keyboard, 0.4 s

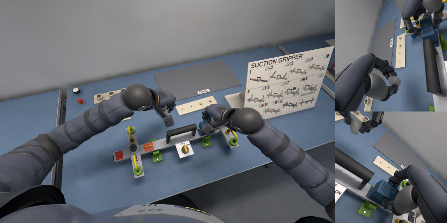R 167 565 309, 0 100 1, -29 -1 96, 28, tips 15 24 124, 23 68 125, 7 68 125, -10 43 56, -22 42 51. L -11 528 343, -7 100 7, -68 1 -73, 15, tips 14 -33 124, 24 -63 125, 6 -62 125, -10 -43 56, -22 -41 51. Base. Head 6 57. Camera 691, 0 84 55, 100 0 0

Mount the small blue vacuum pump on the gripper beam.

R> f4 s4 x15 L> d24 r10 s19 x15
